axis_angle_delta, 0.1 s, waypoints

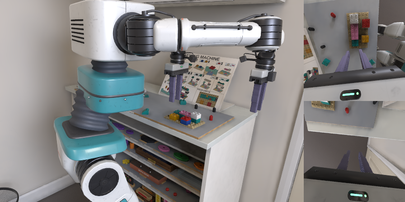R 586 -239 103, 0 0 -100, 97 24 0, 34. L 373 36 91, 1 -1 -100, -94 -34 0, 38. Base. Camera -243 -771 395, 50 81 -30, 86 -51 5

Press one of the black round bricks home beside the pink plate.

right position: 0.0 0.0 0.0
left position: -1.7 9.3 -0.1; rotation: 0.07 0.06 1.00 8.0
base: -0.1 0.0 0.0
